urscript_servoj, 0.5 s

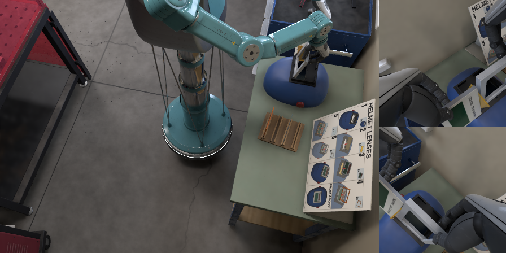R joints 46 -1 -50 56 27 -78 40, 484 -21 1122, -42 3 -91, 91 4 -42, 0, tips 15 40 123, 21 53 125, 5 52 125. L joints 28 12 -23 71 32 -71 18, 489 136 1103, -32 -29 -90, -95 10 30, 2, tips 14 -37 124, 20 -54 125, 3 -54 124. Torso joints 665. Base. Camera 281 -877 2244, -15 38 -91, 97 24 -6
servoj([0.7945, -0.0152, -0.8751, 0.9786, 0.4681, -1.3673, 0.6930]) # right
rq_move(255) # right
set_thumb([0.015, 0.040, 0.123]) # right
set_index([0.021, 0.053, 0.125]) # right
set_middle([0.005, 0.052, 0.125]) # right
servoj([0.4876, 0.2067, -0.4018, 1.2470, 0.5555, -1.2370, 0.3219]) # left
rq_move(249) # left
set_thumb([0.014, -0.037, 0.124]) # left
set_index([0.020, -0.054, 0.125]) # left
set_middle([0.003, -0.054, 0.124]) # left
set_torso([0.665])
set_base([0.000, 0.000, 0.0000])

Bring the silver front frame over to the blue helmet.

servoj([0.8156, -0.0348, -0.8675, 0.9068, 0.4768, -1.3239, 0.6573]) # right
set_thumb([0.019, 0.075, 0.103]) # right
set_index([0.019, 0.029, 0.111]) # right
set_middle([0.005, 0.043, 0.121]) # right
servoj([0.5257, 0.2224, -0.4562, 1.1929, 0.5916, -1.1945, 0.3439]) # left
rq_move(255) # left
set_thumb([0.021, -0.076, 0.103]) # left
set_index([0.019, -0.029, 0.111]) # left
set_middle([0.005, -0.041, 0.117]) # left
set_base([0.000, 0.000, -0.0001])
